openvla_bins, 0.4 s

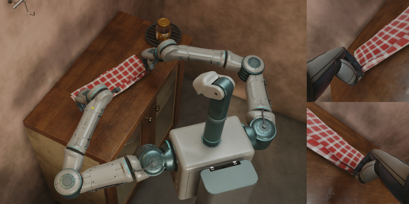R -27 -152 1917, -4 59 81, -67 -61 41, 0, tips 16 39 123, 18 48 118, 8 50 124, -12 47 120, -27 53 107. L -265 18 1782, -5 59 81, 68 61 -41, 0, tips 17 -33 120, 21 -47 118, 4 -43 121, -12 -48 119, -28 -50 106. Camera 2358, 1 -61 -79

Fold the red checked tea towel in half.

133 139 132 123 131 126 0 128 128 128 128 128 128 128 128 128 128 128 128 128 128 128 134 139 131 123 132 125 0 128 128 128 128 128 128 128 128 128 128 128 128 128 128 128
